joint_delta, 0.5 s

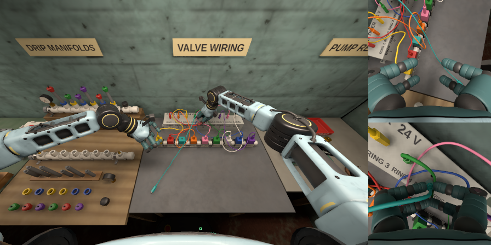R joints 76 17 -89 49 79 -65 86, 648 -129 94, 22 10 -97, 60 -80 6, 6, tips 19 -10 106, 19 12 107, -19 4 110, -19 -4 110. L joints 75 65 -86 121 93 -51 66, 436 112 190, 15 -57 -81, -97 -26 0, 37, tips 19 27 111, 19 -27 111, -19 -26 111, -19 27 111. Torso joints 751. Base. Head 0 49. Camera 133 1 648, 66 0 -75, 0 -100 0

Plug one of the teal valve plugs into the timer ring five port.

R495455511410511509444494t500515487i500478476m500475467r500525468 Lt500501500i500500500m500500500r500500499 B500500500
